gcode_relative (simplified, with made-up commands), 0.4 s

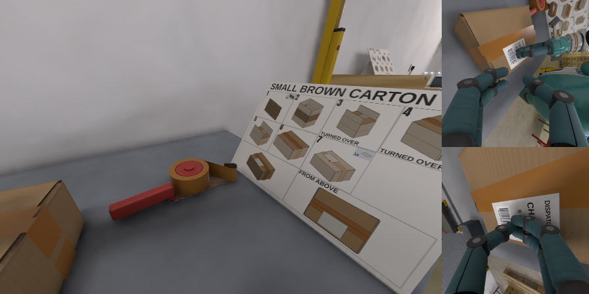R 244 366 909, -15 55 -82, 18 -80 -57, 0, tips 0 -7 145, 12 1 145, -12 1 145. L 196 504 1017, 23 -70 -68, -9 -71 70, 22, tips 0 20 145, 12 -19 147, -12 -19 147. Base. Head 0 26. Camera 200 0 1071, 90 0 -44, 0 -100 0

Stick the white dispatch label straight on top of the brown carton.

T1 G91 G1 X12.1 Y-28.4 Z6.6
T2 G91 G1 X0.0 Y0.0 Z0.0 A0.0 B0.0 C0.0 S21.9
